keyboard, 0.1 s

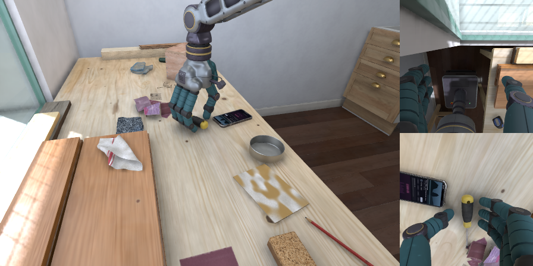R -2 451 746, -1 100 1, -74 0 -67, 70, tips 0 -51 232, 37 48 234, 0 48 235, -37 48 234. L -256 242 -318, 0 100 0, -26 0 97, 202, tips 0 120 232, 37 -117 234, 0 -117 234, -37 -117 234. Camera 480, 1 58 82, 100 -2 0

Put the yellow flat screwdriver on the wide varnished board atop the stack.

R> x16 thumb 0 15 0 index 0 -9 1 middle 0 -9 0 ring 0 -9 1
